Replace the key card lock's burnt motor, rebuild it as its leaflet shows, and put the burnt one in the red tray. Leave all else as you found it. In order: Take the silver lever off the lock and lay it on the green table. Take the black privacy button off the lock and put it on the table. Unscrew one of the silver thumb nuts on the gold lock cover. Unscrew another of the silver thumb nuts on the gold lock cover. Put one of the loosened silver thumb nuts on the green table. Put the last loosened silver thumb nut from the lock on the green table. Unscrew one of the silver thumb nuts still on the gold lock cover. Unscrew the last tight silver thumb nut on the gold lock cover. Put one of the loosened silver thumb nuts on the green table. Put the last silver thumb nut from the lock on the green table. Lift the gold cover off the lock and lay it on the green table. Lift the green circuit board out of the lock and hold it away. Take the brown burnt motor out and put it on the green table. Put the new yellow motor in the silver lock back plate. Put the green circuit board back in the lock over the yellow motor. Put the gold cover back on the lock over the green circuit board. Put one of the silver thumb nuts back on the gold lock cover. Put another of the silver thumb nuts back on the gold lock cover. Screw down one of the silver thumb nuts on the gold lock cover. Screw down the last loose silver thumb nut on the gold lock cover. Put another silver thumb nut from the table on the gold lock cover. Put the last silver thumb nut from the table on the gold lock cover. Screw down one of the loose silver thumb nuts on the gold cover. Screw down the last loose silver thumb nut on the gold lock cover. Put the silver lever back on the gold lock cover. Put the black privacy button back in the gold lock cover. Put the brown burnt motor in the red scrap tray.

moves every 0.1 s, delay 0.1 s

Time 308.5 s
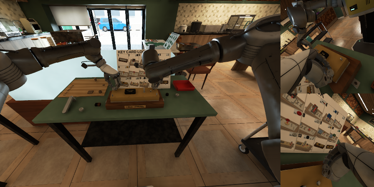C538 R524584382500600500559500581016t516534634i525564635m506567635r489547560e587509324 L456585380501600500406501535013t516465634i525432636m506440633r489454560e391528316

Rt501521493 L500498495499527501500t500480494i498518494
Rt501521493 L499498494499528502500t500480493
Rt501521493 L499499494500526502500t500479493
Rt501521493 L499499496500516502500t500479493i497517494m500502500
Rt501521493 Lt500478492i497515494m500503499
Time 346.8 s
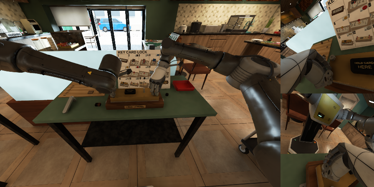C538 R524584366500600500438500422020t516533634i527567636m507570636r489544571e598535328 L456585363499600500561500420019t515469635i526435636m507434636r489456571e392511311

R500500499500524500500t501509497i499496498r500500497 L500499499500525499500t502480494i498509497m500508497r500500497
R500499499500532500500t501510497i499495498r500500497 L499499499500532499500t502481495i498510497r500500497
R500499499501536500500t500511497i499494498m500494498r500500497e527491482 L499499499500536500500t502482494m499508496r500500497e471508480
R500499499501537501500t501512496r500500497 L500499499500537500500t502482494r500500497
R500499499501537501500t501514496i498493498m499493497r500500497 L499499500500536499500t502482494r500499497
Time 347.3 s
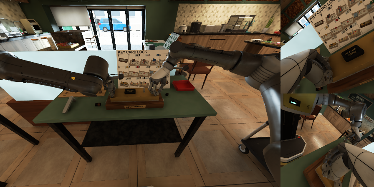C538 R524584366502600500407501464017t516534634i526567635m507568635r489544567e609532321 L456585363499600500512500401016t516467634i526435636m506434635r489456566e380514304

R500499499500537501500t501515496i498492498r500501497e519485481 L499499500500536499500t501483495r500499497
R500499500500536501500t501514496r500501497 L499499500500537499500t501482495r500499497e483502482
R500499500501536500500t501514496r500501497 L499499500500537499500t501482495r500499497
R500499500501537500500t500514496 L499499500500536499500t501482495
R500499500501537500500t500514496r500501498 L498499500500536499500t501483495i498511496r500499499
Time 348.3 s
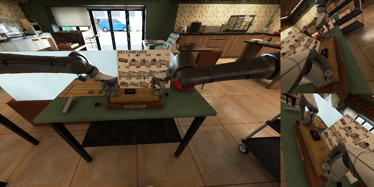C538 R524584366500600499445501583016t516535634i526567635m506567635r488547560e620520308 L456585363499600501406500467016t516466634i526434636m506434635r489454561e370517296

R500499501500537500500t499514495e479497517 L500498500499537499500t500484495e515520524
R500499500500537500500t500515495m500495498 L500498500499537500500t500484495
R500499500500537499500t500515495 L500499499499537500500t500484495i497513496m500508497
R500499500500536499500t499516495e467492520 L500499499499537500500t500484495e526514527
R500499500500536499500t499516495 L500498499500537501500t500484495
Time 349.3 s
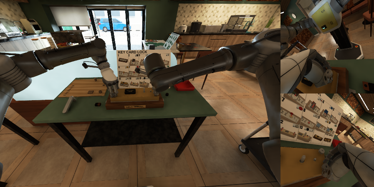C538 R525584366499600500559501581016t516533634i526566635m506566634r488547560e595516324 L457585363501600500436501577016t516466634i526434636m507434635r489454561e390531317

R501499499499500499500t499516495m500497499 Lt500484495
Rt499516495 Lt500484495
Rt499516495 Lt500484495
R500499499500500500500t499516495 L500499499500500500500t500484495
Rt498516495 Lt500484495
Rt498516495 Lt500484495
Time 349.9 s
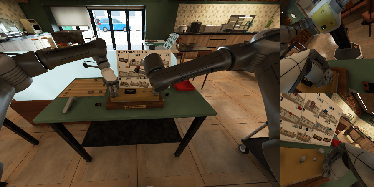C538 R525584366499600501559500581017t516533634i526566635m506566635r488547560e595516324 L457585363500600500436500577016t516466634i526434636m507434635r489454561e391531317

Rt498516495 Lt500484495
R500499499500500500500t498516495 Lt500484495
Rt498516495 Lt500484495
Rt498516495 Lt500484495
Rt498516495 Lt500484495
Rt498515495 Lt500485495m500507497
R501499499499499500500t499507498i499497499m500498499 L500499499500499500500t500493498i499506498m500504499
R501499499499497500500t500499500i500501500m500501500 L500499499500498500500t500499500i500499500m500500501
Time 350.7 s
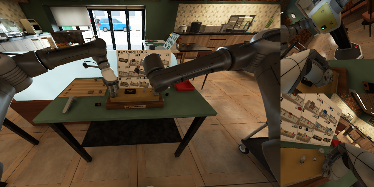C538 R525584366499600501559499581017t516533634i526566635m506566635r488547560e594516324 L457585363500600499436501577016t516466634i526434636m507434635r489454561e391531317

R501499499499495500500 L500498499500495500500t500501500m500499500
R501499499499493499500i500501500m500501500 L500498499500493500500
R500498499499488499500t500500499i500501500m500501500 L500497499501489500500t500501500i499500500m500499499
R500497499499483500500t500499500i500502500m500502500 L500497499501484500500t500501500i499499500m500499500
R501497499500474501500t499495500i500506500m500506500r500499501 L500497499500474500500t499505499i499495499m500495499r500500501e483492486
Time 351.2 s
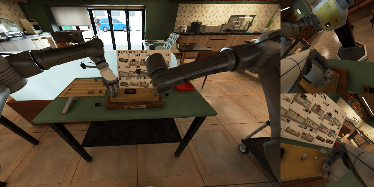C538 R525584366500600500546500589021t515531634i526568635m506568635r488547560e597516323 L456584363500600500426500567021t515468634i526431637m507431635r489454561e388530315

R501498499500463501500t499494500i500506500m500506500r500498505 L500498499500463500500t499507500i499491499m500491500r500502505
R501499498500456501500t499497500r500499505e538509478 L500497499501456500500t499505500i500492499m500494500r500501506
R500500498500453501500i500502500r501499506 L500498498501453499500t500502500i500497499m500498500r500501506
R501499499500453501500m501501500r501499505 L500498498501453499500i500501500r500501505e479478471
R501500500500453501500r500499505 L500499500501453500500i500502500r500501504
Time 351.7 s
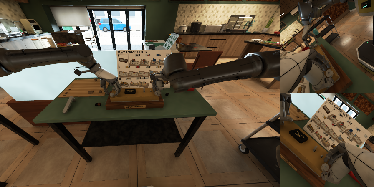C538 R525584366501600499475501597032t515526634i526575635m506574635r489545567e613520314 L456584363499600499400499499034t515474634i525423635m507424635r489456568e375523304

R501499500500455501500r500499504 L500499500501455500500
R501499499500459501500r500499502 L500499498502459499500
R501499500499460501500 L501499497502461499500r500500501
R500499500499460501500 L501499497501460499500
R499498500499458501500e493516513 L501500499501458500500
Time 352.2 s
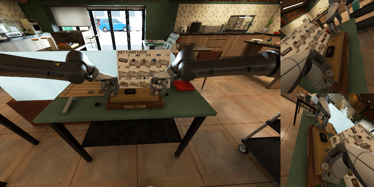C538 R525584367502600500413502550032t515526634i526575635m507575635r489543571e621520308 L456584363499600499431499428033t515474634i525425635m507424635r489456571e371511293

R499499499499456501500 L501500500501456500500
R499499499499454501500 L501499500502454500500e517499519
R499498498499453501500 L501499499501453501500
R499498498499453500500 L501499499501453501500
R499499498498453500500 L501499499501453501500e539488528
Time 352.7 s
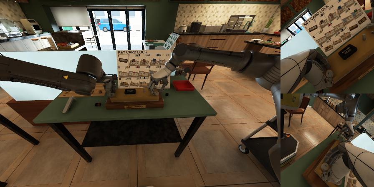C538 R525584366501600501405501469032t515526634i526575635m507575635r489543571e614530317 L456584363501600499507499400033t515474634i525425635m507424635r489456571e377511299

R498500498498454500500 L500499499500455502500
R498501498499464499500e465509521 L500500499500465502500
R498502498499476499500 L501502499500476502500
R499500498499487499500 L500501499500487502500
R499500498 L500499499
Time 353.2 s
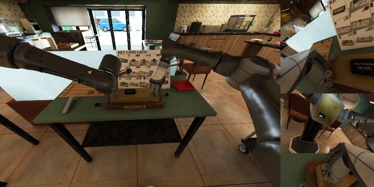C538 R524585366500600500442500418032t515526634i526575635m507575635r489543571e598536328 L456585363501600500566500424033t515474634i525425635m507424635r489456571e393507310

hold
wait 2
R500499499
Rt500502500i500497500m500498500 Lt500498500i500503500m500503500
Rt501504500i500495500m500496500 Lt501496500i500504500m500504500
L500499499500501500500i500504500m500504500
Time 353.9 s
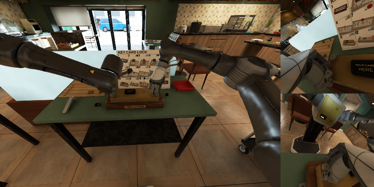C538 R524585366501600500443500417031t515527634i526574635m507575635r489543571e597537328 L456585363499600500567500425032t515474634i525425635m507425635r489456571e395507311

R500499499500501500500t501503500i500495500m500496500 Lt501496500i500505500m500504500
Rt500503500i500495500m500496500 L500499499500501500500i500504500m500504500
R500499499501502500500i500495500m500496500 L500500499500502500500t500500501i500505500m500504500
R500499499501503500500t500503501i499500500m500496501 L500500499500502500500t500502500i500505500m500504500
R500499499500504500500t501503500m500501500 L500499499500503499500i500505500m500505500
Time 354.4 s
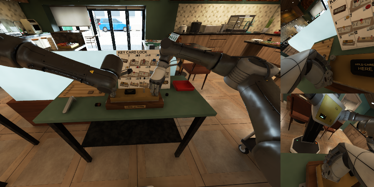C538 R524585366501600500442501418020t515532634i526568636m507569635r489543571e597536328 L456585363499600500565500424021t515470634i525433635m507432635r489456571e394507311

R500500500500507500500t500502499i499496499m500499499 L500499499500507499500t500497500i500501500m501500500
R500500499500511500500t500508497i499492498m499496497r500500498e507498496 L500500498500512500500t501490498i499503498m500502498r500500499
R500499499500519500500t501510497i499490498m499494498r500500497 L500499498500520500500t501484496i499505497m500505497r500500497
R500499499500529500500t501512496m500494498r500500497 L500499499500529500500t501483495i499508497m499508497e475507485
R501499499500535500500t501514496i499490497r500500497 L499499499501534500500t501484496r500500497
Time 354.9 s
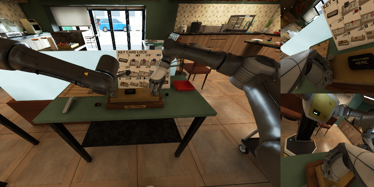C538 R524584366501600500428501431018t516533634i526567636m506567634r489543569e601535326 L456585363500600499549500413018t516468634i525435635m507433635r489456570e389508308

R501499499501537501500t501515495m500495498r500500497e528490480 L499499499501536499500t501484496r500500497
R501499499501537501500t501515495r500500497 L499499500500537499500t501484496r500500497
R501499499501536501500t501515496i497490497r500501497 L498499500500537499500t501484495r500500497e476507480
R500499499501536501500t500515496r500501497 L498499500500536499500t501484495r500499497
R501499499501537500500t500515496r500501497 L498499500500536499500t501484495r500499497
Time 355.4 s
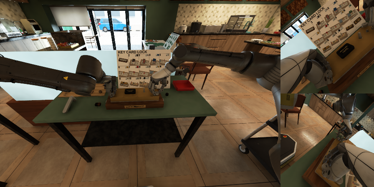C538 R524584367501600499400501490016t516534633i527567636m507566634r489544564e615529315 L457585363499600500485500401017t516467634i526435635m506434635r489456565e375512298

R501500499501537500500t500515495e511481484 L498499500500537499500t501485496r500499497
R501500499501537501500t500514495i498489496r500501498 L498499500500537499500t500485496
R501500499501536501500t500514495 L498499500500536499500t500485495r500499498
R500499499501536500500t500514495r500502499 L498499501500536500500t500485495
R500499499501537500500t500514496m500495499 L498499501500536500500t500486495i498509497m500508496r500499499
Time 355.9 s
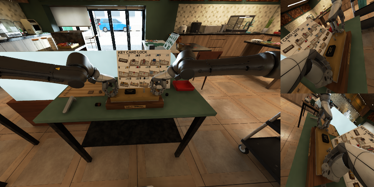C538 R525585367501600499416501555016t516534633i526567636m507566634r489545561e621521308 L456585363499600500426499433017t516466634i526435635m506433635r489455561e371511293

R499499500501537500500t500514496 L499499501500536500500t500486495
R499499500501537500500t500514496 L499499500500536499500t500486496
R500499499501536500500t500515496e483498515 L499498500499537499500t500486496m500508497e511524522
R500499499500536500500t500515495m500496498 L500498500499537500500t500486496
R500500500500536499500t500515495 L500498500499537500500t499486496
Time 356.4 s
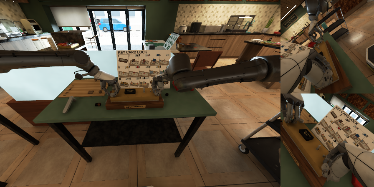C538 R525584367499600499470500595016t516533634i526567635m507566635r489547560e617522312 L456585363500600500400500493016t516466634i526434635m506433635r489454560e374520300

R499499499500536499500t500515495 L500498500499537500500t499486496e524516527
R499499499500537499500t500516495m500497499 L500498500499537500500t499486496
R500499499500537499500t500516495e464492519 L500498500500537501500t499486496
R500499499500536499500t500516495 L500498500500536501500t499486496
R500499499500528499500t500516495 L500498500499528501500t499486496m500509496e526505518
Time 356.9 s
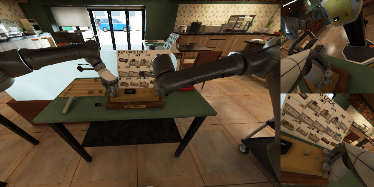C538 R525584366499600500537501593017t516533634i526566635m507565634r489547560e602519321 L456585363500600500419500558017t516466634i526434635m506433635r489454560e385528313

R500498499500514499500t500516495 L500498500499514501500t499486496
Rt500516495 Lt499487496
Rt500516495 Lt499487496
Rt499516495 L500498499500500500500t499486496
R500499500500499500500t500508498i499495499m500498500 Lt499493498i499505499m500505498
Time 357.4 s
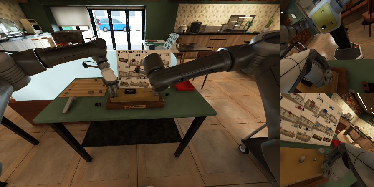C538 R525584366499600500559500581017t516533634i526566635m507565635r489547560e595517324 L456585363500600499436500577017t516466634i526434635m507432635r489454560e391529317

R500499500500498500500t500501500i500499500m500499500 L500498499500498500500t500499500i500499500m500500501
R500498499500496500500t500499500i500501500m500501500 L500498499500495500500t500501500m500499500
R500498499500493500500 L500498499500493500500
R500497499500488500500i500501500m500502500 L500497499500489500500t500501500i500499500m500499499
R500497499500484500500t500500499i500501500m500502500 L500496499500484500500
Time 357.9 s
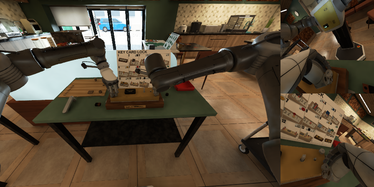C538 R525584366500600500552500585020t515531634i526568636m507567635r489547560e597518324 L456585363500600499430501571020t516468634i526433635m507431636r489454560e390528316

R500497499500476500500t499496500i500505500m500505500 L500497499501475500500t499504500i500495500m500495500r500500501
R500498499500464500500t499494500i500507500m500507500r500498505e532506483 L500499499501464500500t499505500i499492500m500494500r500502505e476489479
R501499499500456501500t499496500m500506500 L500499499500456500500i499492499m500496500r500501506
R501499499500453501500t500499500r500499506 L500498498500454499500i499497500r500501506
R501499499500453501500r500499506e532507478 L500499499501454499500t500501500r500501506e480477471
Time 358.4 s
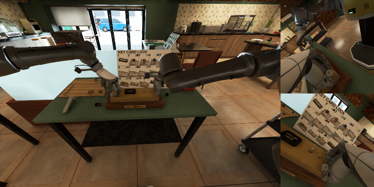C538 R525583366501600499494501600033t514526634i526575636m507574635r489545565e610520317 L456584363499600499402499518032t515473634i526424635m507425635r489455565e379523307

R501499499500453501500 L499499500501453500500
R501499499500456501500r500499503 L500499499501455500500i500501500r500501503
R501499500500460502500r500499502 L501499498502460499500e502467482
R501499500499463502500 L500499498502464499500
R501499500499463501500 L501499497501463500500e496499495
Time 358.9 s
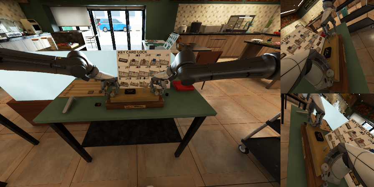C538 R525584367501600500423501564033t515526634i526575636m507575635r489543571e621521308 L456584364499600499419499441033t515473634i525425635m507425635r489457571e373508294

R500499500500461500500 L501500497501461500500e494517504
R498499500499458500500 L499500499501458500500
R499499499499455500500 L500499500501455500500
R499499498499454501500 L501499500501453500500
R500499498498453501500e470521529 L501499500501453501500e530492526
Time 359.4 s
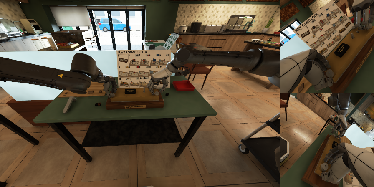C538 R525584367501600501400501493033t515526634i526575636m507575635r489543571e617525313 L456584363501600499483499401033t515473634i525425635m507425635r489457571e374510295

R499499498498453500500 L500499499501454502500
R499499498499453499500 L500499499501454502500e543487528
R499500499499460499500 L500500499500460502500
R499501499499471499500 L501501499500471502500
R499501498499483499500 L501501498500483502500
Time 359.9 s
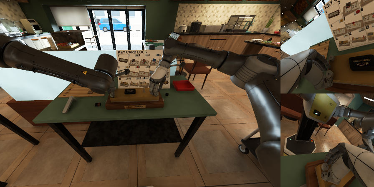C538 R524584366499600501436500424033t515526634i526575636m507575635r489543571e601534326 L456585363501600500558499419033t515473634i525425635m507425635r489457571e391505307

L500500498500493501500
hold
R499499499500500499500
Rt500499501i500499500
R500500499t500502501i500495500m500497501 Lt501497500i500504500m500504500
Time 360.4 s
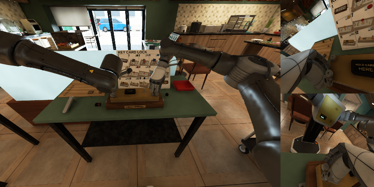C538 R524584366500600500444500417033t515526634i526575636m507575635r489543571e596535328 L456585363500600500566500425033t515473634i525425635m507425635r489457571e395505310

Rt501504500i500494499m500496500e498497500 L500500500t501496500i500505500m500505500
Rt501506500i500494500m500495500 L500499500500501500500t501496500i500505500m500505500
R500499499501501500500t501506500i500495500m500494500 Lt501496500i500505500m500505500
Ri500498500 L499499499500501500500t500501500i500505500m500505500
R500500499500502500500t501505500i499501500m500495500 L499499499500502500500i500505500m500505500
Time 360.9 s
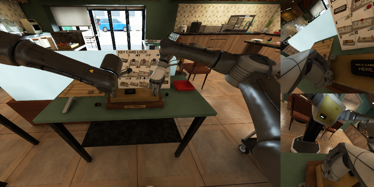C538 R524584366501600501443501418020t515532635i526568636m507568636r489543571e596534328 L456585363500600500566500425022t515470634i525432636m507432635r489457571e395505310

R500500499500503500500t500504499i499496499m500498499 L499499499500503500500i500505500m500505500
R500499499500504500500t501510497i499492498m499495498r500501498 L500499499500504500500i500506500m500500499
R500499499500507500500t501512496i499491498m499494497r500500497 L501499499500507500500t501495499i500502499m500502499
R500499499500512500500t501511497r500500497 L501499498500512500500t501488497i499504498m500505498r500499498
R500499498500521500500t501512497i498491498r500500497 L500499498501521500500t501486497i499505498m500506498r500500497e482504490
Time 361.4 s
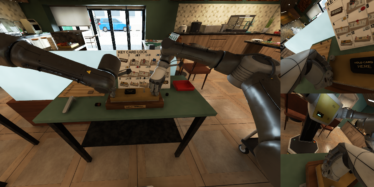C538 R524584366501600500436501424017t516534634i526567636m506567635r489544569e598534327 L456585363500600500558500419019t515471634i526436636m507435635r489457571e393505309

R500499499500530500500t501513496r500500497 L500500499500530500500t501488498i499506498r500500497
R500499499500535500500t501515496i498491497m500494498r500500497 L500499498500534500500t501487497m500506498r500500497
R501499499501536501500t501517495i498490497m500493498r500500497e527489480 L499500499500536499500t501486496i498508497m499507497r500500497
R501499498501536501500t501517494r500501497 L499500499500537499500t501484495i498509497m499508496r500500497
R500499499501537501500t501517494r500501497 L499499499500537499500t501484495r500499497e477507481
